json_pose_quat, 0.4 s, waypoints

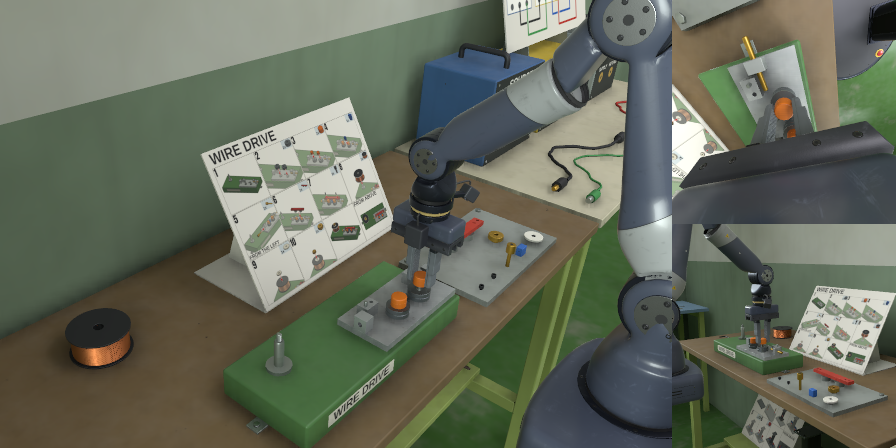R 424 25 108, 0 0 -100, -100 -3 0, 25. Base. Camera -40 824 719, 55 -67 -49, -76 -65 4
{"arm": {"position": [0.424, 0.025, 0.108], "rotation": [0.001, 0.716, -0.698, 0.001], "gripper": 0.025}, "base": [0.000, 0.000, 0.000]}

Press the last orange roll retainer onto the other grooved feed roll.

{"arm": {"position": [0.424, 0.025, 0.097], "rotation": [-0.001, 0.716, -0.698, 0.001], "gripper": 0.000}}
